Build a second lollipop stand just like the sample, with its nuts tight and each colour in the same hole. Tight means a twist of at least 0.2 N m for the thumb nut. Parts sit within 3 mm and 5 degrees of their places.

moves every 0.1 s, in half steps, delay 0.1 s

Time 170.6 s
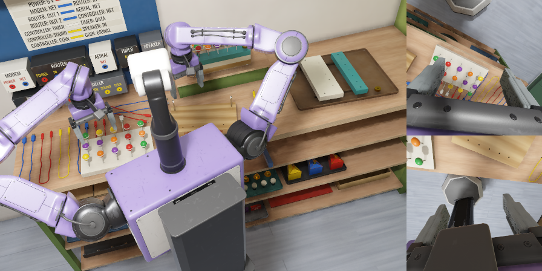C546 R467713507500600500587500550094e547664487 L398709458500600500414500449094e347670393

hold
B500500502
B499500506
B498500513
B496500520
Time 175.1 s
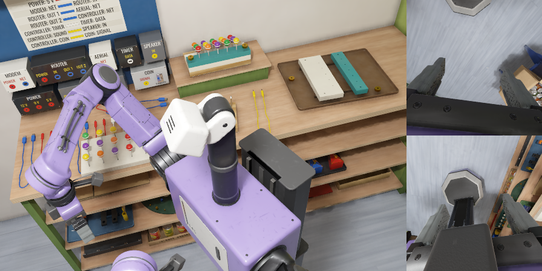C546 R400713382500600500442500581094e413664465 L456709318501600500559500419094e526670274

B478500491
B472500488
B465500487
B460500485
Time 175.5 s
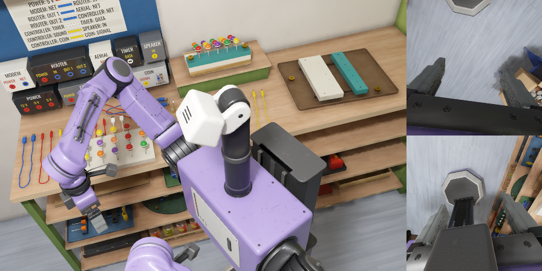C546 R410713391500600500443500582094e424664473 L464709326501600500557500418094e533670281

B455501484
B450501482
B445501482
B442501482
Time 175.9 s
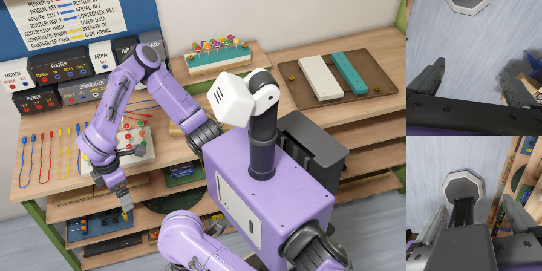C546 R428713407500600500447500585094e445664489 L479709340500600500554500416094e546670292

B438502480
B435502480
B432502481
B430502481
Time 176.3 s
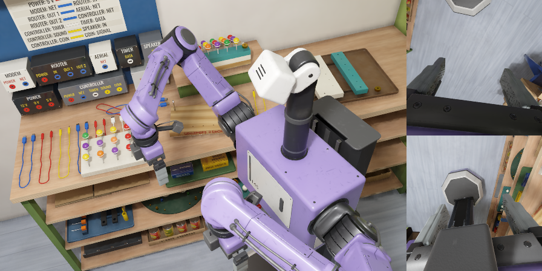C546 R455713430500600500453500588094e473664508 L502709360500600500548500412094e563670306

B428502480
L502500501 B427502481
B427502482
B427502482
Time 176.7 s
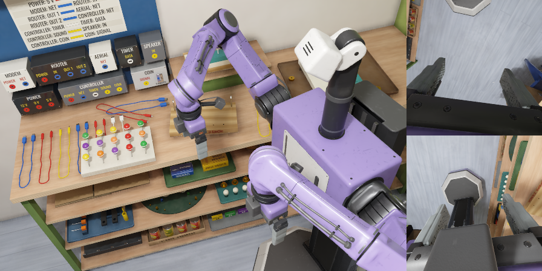C546 R484713451500600500458500591094e507664528 L527709378500600500543500410094e584670320

B427502482
B428502482
B430501483
B432501484
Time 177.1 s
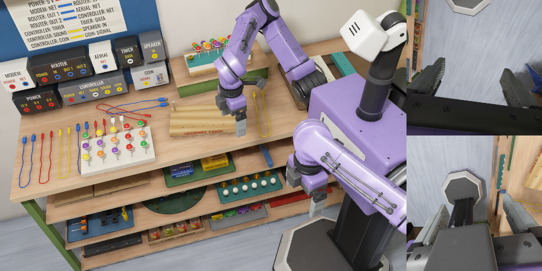C546 R510713467500600500463500593094e541664544 L549709392500600500538500408094e606670333

L499500497 B435501483
B438501483
B441501484
B445501485
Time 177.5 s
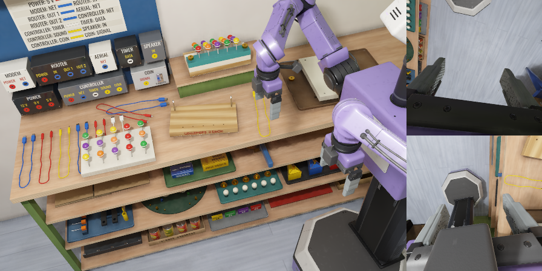C546 R537713482500600500468500595094e571664558 L572709405500600500533500406094e625670343

B450501487
B455501489
B461501490
B466501492
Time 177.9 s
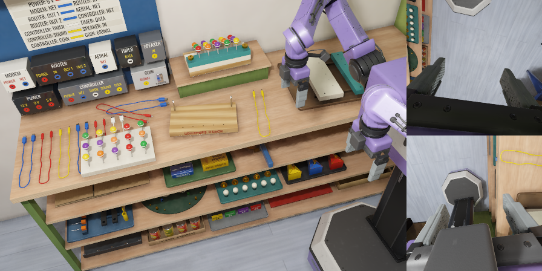C546 R557713493500600500471500596094e594664567 L589709414500600500529500404094e639670350

B472501494
B477501496
B483500497
B490500498
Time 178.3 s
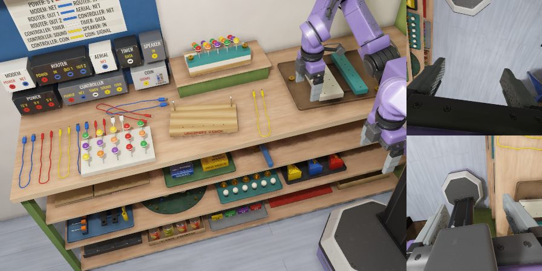C546 R567713497500600500473500596094e606664571 L598709418500600500528500404094e648670353

hold
B500500493
B500500484
B500500472
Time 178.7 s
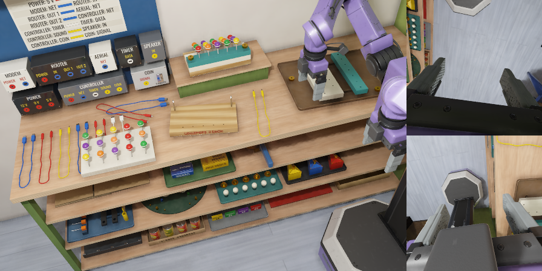C546 R568713499500600500475500597094e608664572 L597709419500600500526500403094e646671354

L502498504 B500500462
R502500504 B500500454
B499500446
R499500502 B499500439
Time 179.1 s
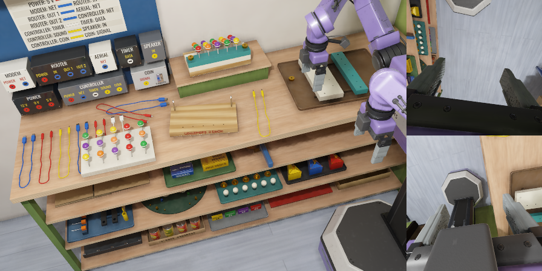C546 R573713513500600500488500599094e622664579 L591709430500600500513500401094e631670358

B500500432
L501500503 B500500427
R501500503 B500500423
B499500422
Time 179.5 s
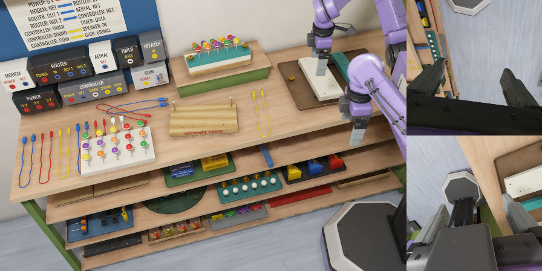C546 R584713533500600500509500600094e647664588 L584709449500600500491500400094e607670370

B499500421
B500500421
B500501423
L500500500 B499501426
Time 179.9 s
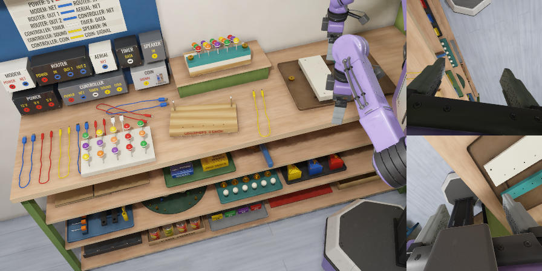C546 R602713552500600500533500594094e676665590 L581709470500600500468500405094e585670388

B499500431
B500501438
B500501446
B500501453
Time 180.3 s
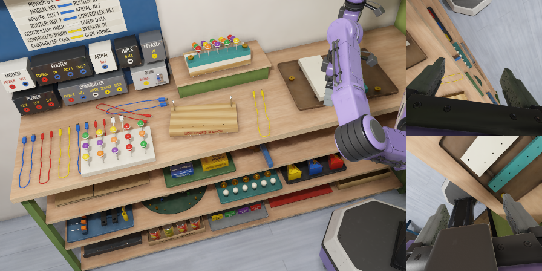C546 R620713565500600500552500586094e698665587 L583709489500600500449500414094e571670406

L499500497 B500501462
R499500497 B500501472
B500501483
R498500496 L499500497
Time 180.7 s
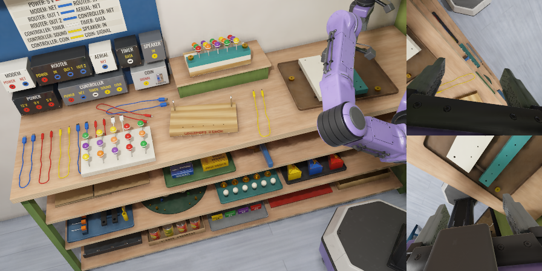C546 R627713568500600500558500582094e709665584 L585709495500600500443500418094e566670415

hold
hold
L498500499
hold
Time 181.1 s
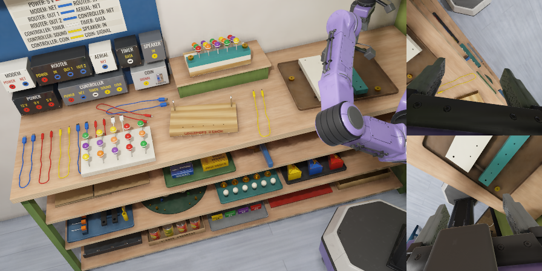C546 R627713568500600500558500582094e708664584 L584709495500600500443500418094e565670415

hold
R492514521500480500472e491522523 L508514517500480500472 B500500500
R481528542500458500500e481538538 L517530537500458500500
R469548573500430500500e473556551 L527552563500430500500
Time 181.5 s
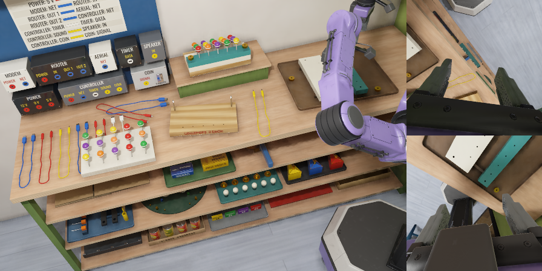C546 R625716571500600500546500589066e707667587 L586712497500600500455500411066e565670417

R462564596500410500500e469566554 L533566584500410500500
R457572608500398500500e466570552 L538576594500396500500
R456574609500392500500e466570547 L542580596501390498500
R456574609502390501500e465568542 L545582596503390499500
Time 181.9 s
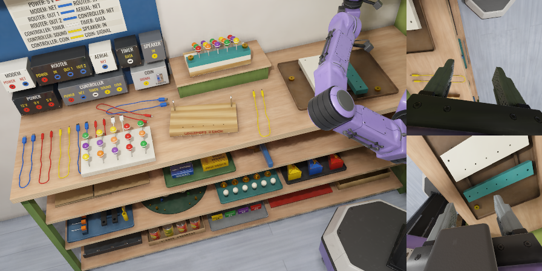C546 R619726587500600499498501600066e701678595 L592723511500600499503499400066e563670433

R458576610502388501500e464566536 L544584597503390499500
R457578612502388501500e461562530 L544584597502390501500
R454578613502390501500e457560525 L542582599502388501500
R454576613501390503500 L542580599503388499500
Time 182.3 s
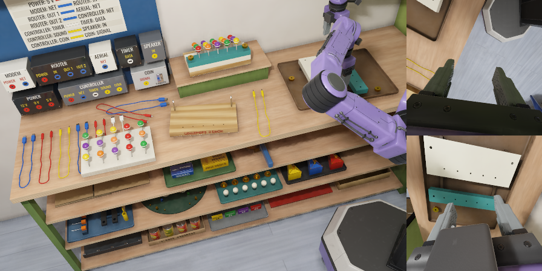C546 R611738605501600499438501579066e694688600 L599736527500600499562499422066e564673452

R454574613501390503500 L542582599503388499500
R455574611501388503500 L544582597503388499500
R456578609503390502500 L544584597502390501500
R459592601503398502500e439566504 L541596591502398501500
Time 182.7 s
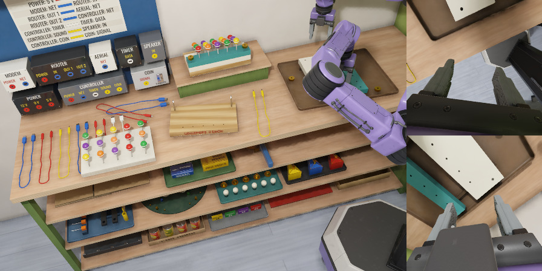C546 R603751624501600499404501527066e684697603 L607750543501600499597499474066e569680470

R462604589503412502500 L535610580502412501500
R472604560501440503500 L524608557503440502500
R485590533502466501500 L512594531
R493558512 L503560511504488500500
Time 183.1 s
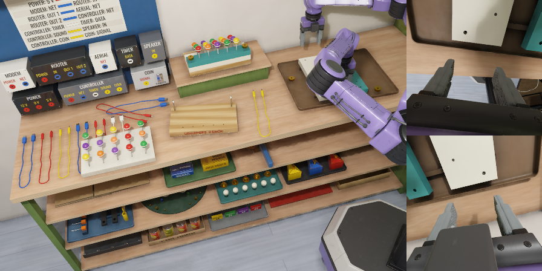C546 R598767635501600499401501487066e676707603 L611767554500600499599500514066e574691482

R497526501503496502500 L502530501503496499500
hold
hold
hold
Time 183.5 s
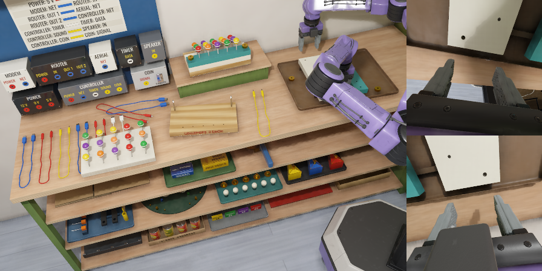C546 R598771636500600500401500485066e675708603 L612771554500600500599500516066e574693483

hold
R498500499 L498500499
hold
hold
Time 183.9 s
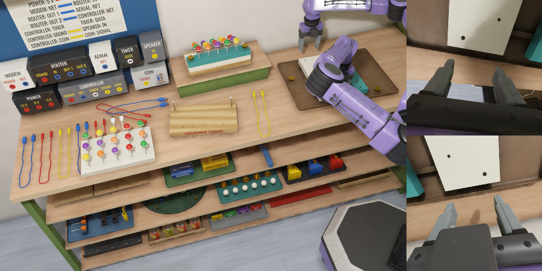C546 R598771636500600500401500485066e675708603 L612771554500600500599500516066e574693483

hold
R501526498 L498526503
R502550497 L497550505
R504562490 L496562510
R502554485 L496554514
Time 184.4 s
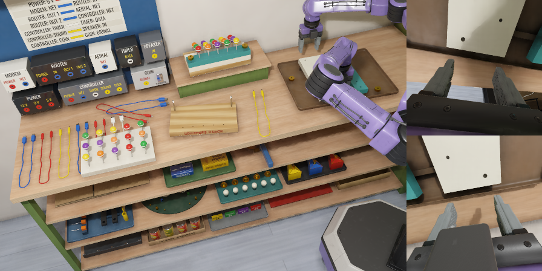C546 R598776635500600500401500485066e675710603 L611776555500600500599500516066e574696484

R503534476 L496534518
R505516473 L497518520
R504504479 L498504515
R501498479 L496498514
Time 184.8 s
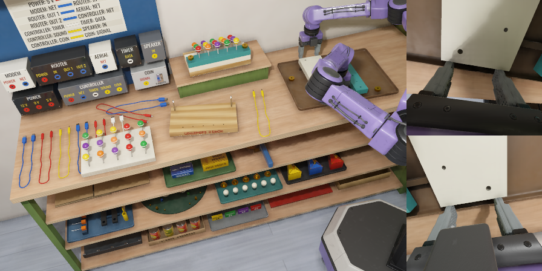C546 R599781633500600501401500486066e677711603 L611781557501600499599499515066e575699486

R497476482 L495476516
R497450482e506488501 L492450516
R496424479 L491422515
R498412473496502500500 L484408507506502501500
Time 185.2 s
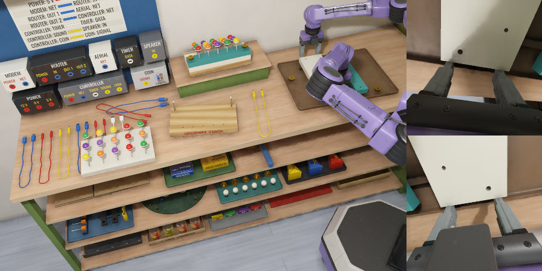C546 R599775633500600502401500486066e678709603 L611776557501600497599499515066e576696485

R493418458493508500500 L464410490506508501500
R488430443493516500500 L440422472506516501500
R482452426493524500500 L415444455507524500500
R479468412494530501500 L401462444507530500500
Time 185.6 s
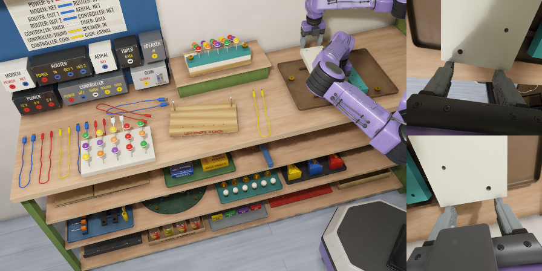C546 R598764630500600502400500492066e679703603 L605765552500600497600500509066e571689478

R477480404494532501500 L392476438507532500500
R476484401493532503500e493482496 L391482440507534500500
R477486399492532502500e491486495 L393484441506534499500
R477488396492534502500e490484494 L394484444506534499500
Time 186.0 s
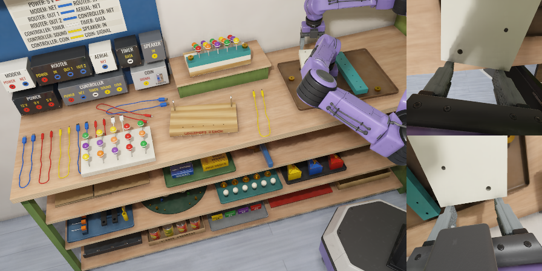C546 R596761618501600503401500512066e678700602 L588762540500600498599500489066e562686462

R476486394493534503500e488480493 L394484444506534499500
R475486391493534503500e482478491 L395482445506534499500
R475484388493534503500e479476489 L399482447504534500500
R473484387493532503500e473474486 L401482451504534500500
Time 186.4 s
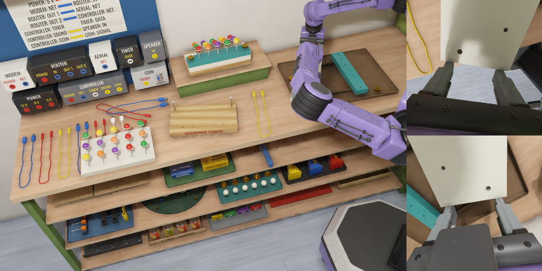C546 R592759602501600503406500534067e676696601 L567760528500600499594499467067e557685448

R473484387493534503500e468472483 L402482454504534500500
R471484386493534503500e465472481 L403482455504534498500
R473486392493530503500 L415486459504530498500
R475486403495526504500 L429488466504526498500
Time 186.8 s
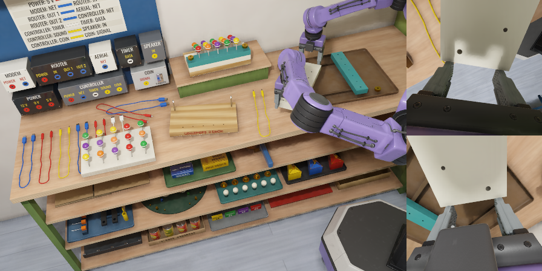C546 R589757588501600502413500550067e670691598 L552758520500600499587500451067e555685438

R482490430 L458490481
R487492457495508504500 L483492497
hold
R494496482
